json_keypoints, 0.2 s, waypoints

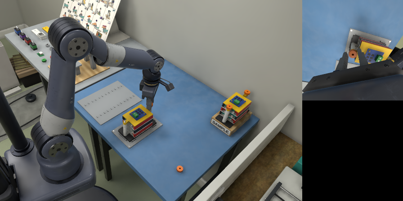R 474 49 106, 0 0 -100, -69 -72 -1, 32. Base. Camera 72 -612 878, 38 61 -70, 87 -49 4
{"arm": {"points": [473.9, 48.4, 226.1, 492.3, 67.3, 106.2, 456.5, 30.2, 105.9]}, "base": [0.0, 0.0, 0.000]}

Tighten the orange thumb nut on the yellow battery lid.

{"arm": {"points": [473.7, 48.5, 225.5, 480.2, 74.0, 105.6, 467.6, 24.1, 105.4]}, "base": [0.1, -0.2, 0.000]}
